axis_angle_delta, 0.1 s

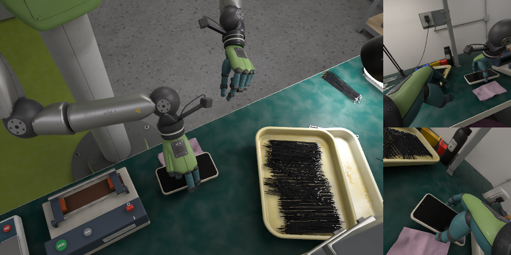R 557 11 45, 2 0 -100, 94 -34 1, 75, tips 15 1 125, 23 91 125, 6 91 125, -10 43 56, -22 42 51. L 478 231 131, 26 -55 -80, -88 21 -43, 6, tips 15 -32 124, 16 -61 125, 6 -44 74, -10 -40 66, -21 -39 60. Camera 796 -202 783, -39 37 -85, 66 75 2

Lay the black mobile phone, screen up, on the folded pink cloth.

right position: -3.5 1.6 0.1; rotation: -0.05 0.09 1.00 3.2; gripper: 6.0; thumb: 0.1 2.3 0.0; index: -0.1 -1.4 0.0; middle: 0.0 -1.0 -0.1; ring: 0.0 0.0 0.0; little: 0.0 0.0 0.0
left position: 0.0 0.0 0.0; gripper: 0.6; thumb: -0.1 0.0 -0.1; index: -0.1 0.0 -0.1; middle: 0.0 0.0 -0.1; ring: 0.0 0.0 0.0; little: 0.0 0.0 0.0
